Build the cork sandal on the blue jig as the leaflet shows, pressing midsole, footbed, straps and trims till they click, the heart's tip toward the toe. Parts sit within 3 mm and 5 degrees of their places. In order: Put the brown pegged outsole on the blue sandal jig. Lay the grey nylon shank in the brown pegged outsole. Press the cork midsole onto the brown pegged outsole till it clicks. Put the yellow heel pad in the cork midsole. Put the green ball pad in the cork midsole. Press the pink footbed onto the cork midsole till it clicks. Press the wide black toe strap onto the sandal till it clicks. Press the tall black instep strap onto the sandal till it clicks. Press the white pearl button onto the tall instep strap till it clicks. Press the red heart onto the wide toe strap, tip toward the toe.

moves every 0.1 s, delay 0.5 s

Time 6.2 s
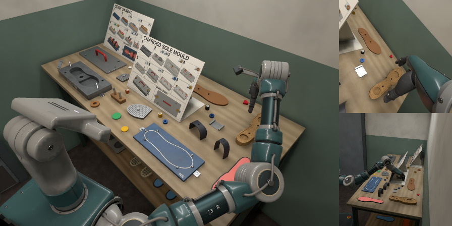C543 R579644424495600502531500595096t515488623i523606624m506606625r490540566l479539560e556636332

B540565473
B539564473
B538562475
B537560475
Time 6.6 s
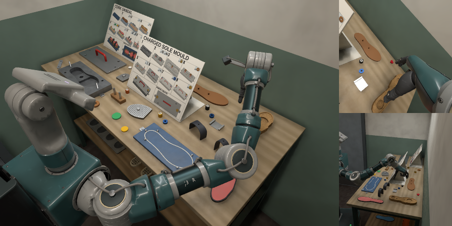C543 R573644440495600502539500592096t515488623i523606624m506606625r490540566l479539560e544636348

B535556477
B532552478
B529547481
B526543482
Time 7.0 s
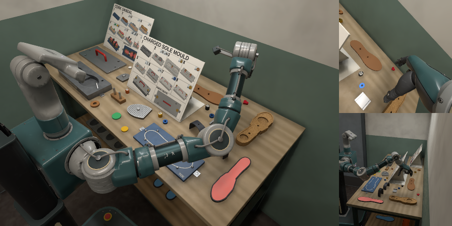C543 R568644456495600503546500589096t515488623i523606624m506606625r490540566l479539560e532636367

B522537485
B518530487
B514523491
B509516493
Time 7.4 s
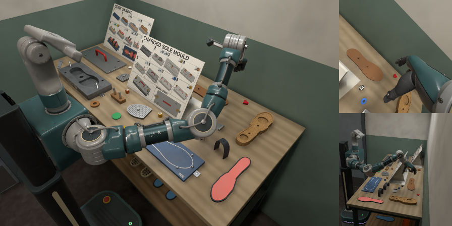C543 R565644471495600503551500586096t515488623i523606624m506606625r490540566l479539560e523636384

B505509496
hold
hold
hold
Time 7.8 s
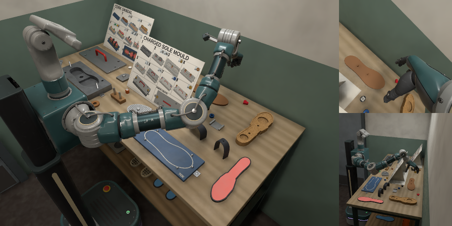C543 R563644481496600503555500583096t515488623i523606624m506606625r490540566l479539560e517636396

hold
hold
R506499492
R515500482
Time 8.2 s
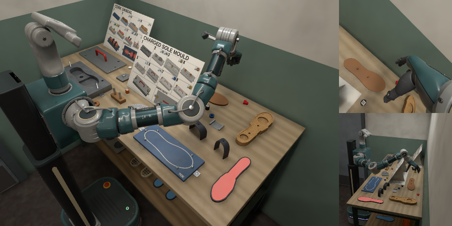C543 R563644483496600503556500583096t515488623i523606624m506606625r490540566l479539560e516636399

R525502471
R530506467
R529519469
R523535476
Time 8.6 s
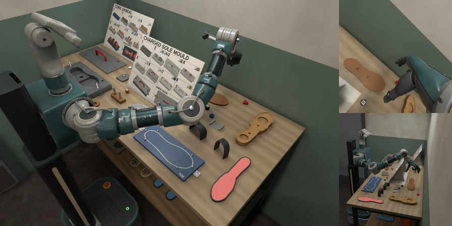C543 R563644483495600503556500583096t515488623i523606624m506606625r490540566l479539560e516636399

R515547484
R508552491499501500500
R501553498e498526487
R496550504500501499500e498523488
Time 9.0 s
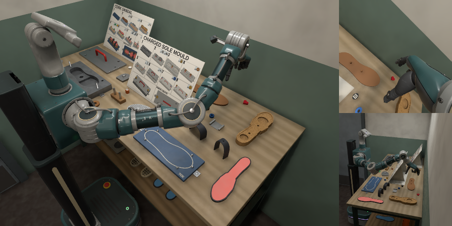C543 R572645474495600503556500583096t515488623i523606624m506606625r490540566l479539560e516636396

R487542512
R479532521
R471521529
R467512532
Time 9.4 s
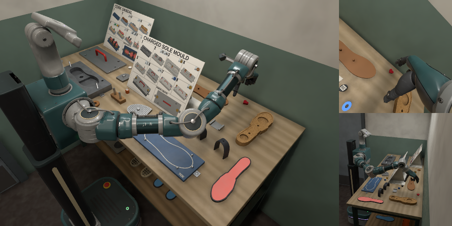C543 R580662467495600503557500582096t515488623i523606624m506606625r490540566l479539560e517645390

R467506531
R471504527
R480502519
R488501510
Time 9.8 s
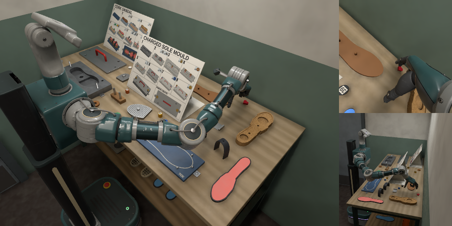C543 R576680471496600503557500582096t515488623i523606624m506606625r490540566l479539560e516653387

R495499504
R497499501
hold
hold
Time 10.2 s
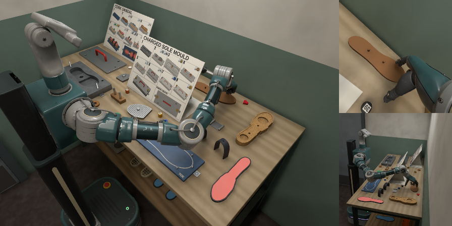C543 R565684482496600503557500582096t515488623i523606624m506606625r490540566l479539560e515657390

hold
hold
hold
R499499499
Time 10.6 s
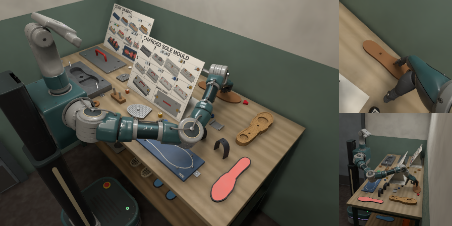C543 R561684486496600503557500582096t515488623i523606624m506606625r490540566l479539560e515657392

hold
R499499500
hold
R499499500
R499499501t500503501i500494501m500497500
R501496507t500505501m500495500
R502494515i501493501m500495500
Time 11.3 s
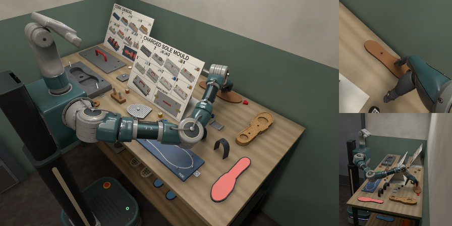C543 R561684486496600503557500582096t515488623i523606624m506606625r490540566l479539560e515657391

R503494523t500505501m500495500
R504497526499501499500t500505500i500497500m500495500
R505500527t500504501i500499500m500499500
R505502524499502499500t500513502i499495501m500495501r500501498l500500498
R503502518t500502500i500499500m500498500r500501500l501500500
R501500511t500509501i500496501m500494500r500500499l500500499
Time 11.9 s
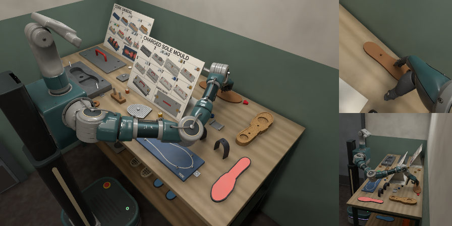C543 R562683488496600503557500582093t515492624i523599625m506602625r490540566l479539560e515656395

R500500504t500514500i500493500m500492499r500500497l501500497
R499499501t500495499i500502499m501501500r500500501l500500501
R499499500500500499500r500500502
Rr500500502l500500502
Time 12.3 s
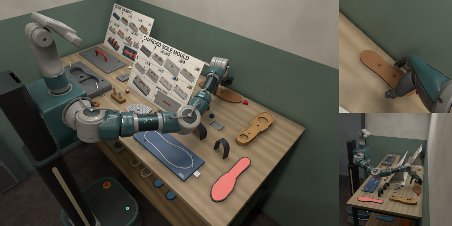C543 R564683499496600502559501581083t515499625i524595626m506598625r490540565l479539559e513654408

Rm500502500r500500501
hold
R498500500t500501500i500499500m500499500
R499502501t500504501i500497501m500498500
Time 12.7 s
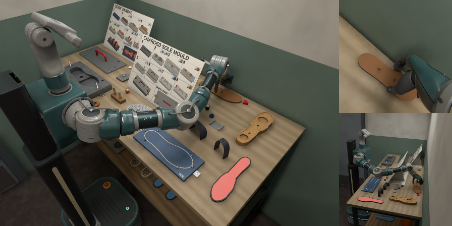C543 R565684502496600502559501581065t515510626i523590626m506591625r490540563l479539557e512653411

R499504501t500501500i500499500
R499505501t500503500i500497500
R499505501t500508501i500495501m500496500r500500497l500500498
R499505501501500499500t500499500i500501500m499500500r500500501l501500500
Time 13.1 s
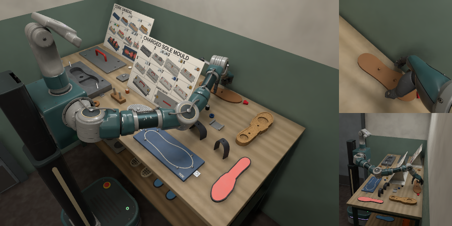C543 R565684502497600502559500581083t515498625i524595625m507596625r490540566l479539559e512653411

R498505500m500501500r500500501l500500501
R498505499
R498505500t500498499
R499506500
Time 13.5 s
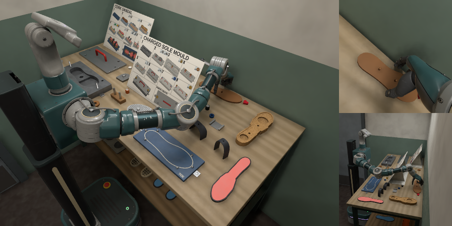C543 R565685502497600502559500581077t515501625i523592625m507594625r490540566l479539559e512654411

R499506500e500499501
R499505499
R498504499
R498505500
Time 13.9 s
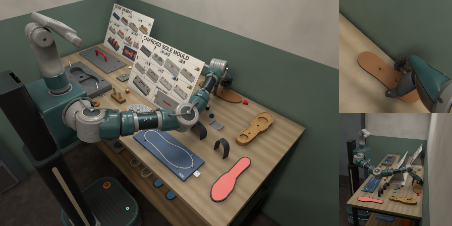C543 R565688503498600503559499581079t515500625i524594625m506594626r490540566l478539560e512655411

R499499500
hold
hold
hold
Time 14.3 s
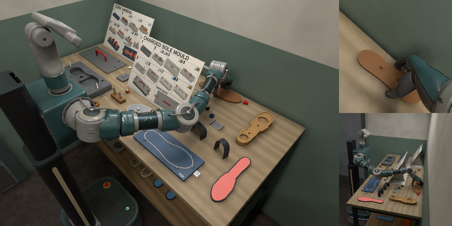C543 R566690503498600503559499581080t515499624i524594625m506594625r490540566l478539560e512656410

hold
hold
R498499499t500504500i500497500m500497500
Rt500506500i500495500m500495500
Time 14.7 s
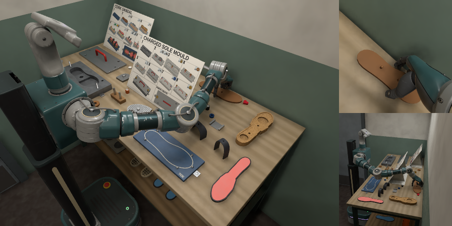C543 R566690503498600503559499581080t515499624i524594625m506594625r490540566l478539560e512656410

Ri500495500m500495500
Rt500506500i500495500m500495500
Rt500505500i500495500m500495500
Rt500505500i500495500m500495500
Rt499500500i500495500m500500499
Rt500502500i500499500m500499500
Rt500516499i500494500m500493499r500500498l501500498
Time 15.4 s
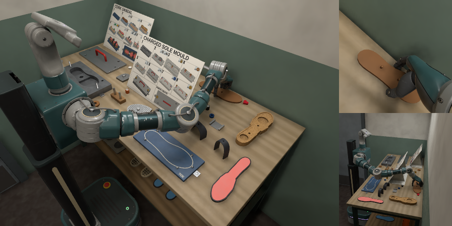C543 R566690503498600503559499581071t515504624i524590625m506590625r490540566l478539560e512656410

Rt502529496i499488499m500486498r500500497l501500497
Rt502537493i499483498m499482497
Rt502535493i499483498r500500497l501500497
Rt502536493i499481498m499480497r500500497
Rm499481496r500500497l501500498
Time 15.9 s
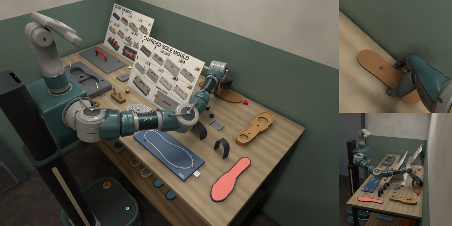C543 R566690503498600503559499581065t515506624i524585625m506588625r490540566l478539560e512656410

Rt502536492r500500497l500500498
hold
Rt502537492r500501497l500500498
R498497500
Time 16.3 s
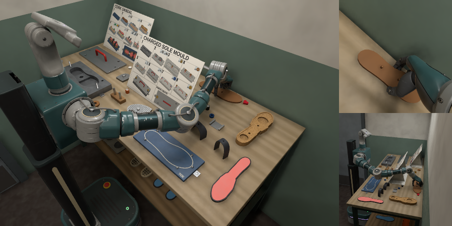C543 R565690503498600503559499581061t516510624i524584625m506586625r490540562l479539556e512656410

R498488500
R499475498r499501498l500501499
R501462490500500500500
R504456480
R506453475m500481496r500502499l500501499
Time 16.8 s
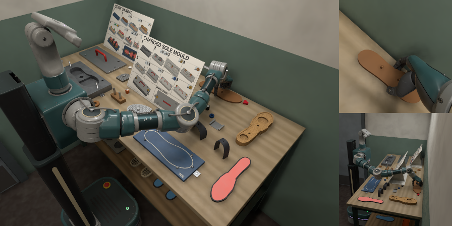C543 R565690503498600503559499581060t516510624i524584625m506586625r490540558l479539553e512656410

R506452475
R505452475
R505452475
R505453476e501473494
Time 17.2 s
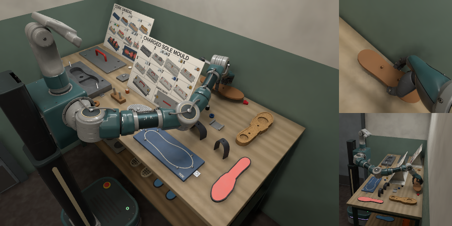C543 R566680500497600502559500581060t516509624i524583625m506586625r490541556l479540552e513652410

R505457478
R504466482499501500500
R501477488
R499488495
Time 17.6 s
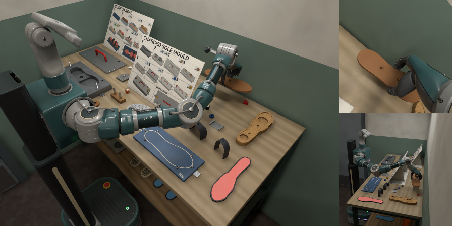C543 R570661490498600502559499581060t515509624i524583625m507586625r490543556l478541551e515645405

R499494498
hold
R498499500
hold
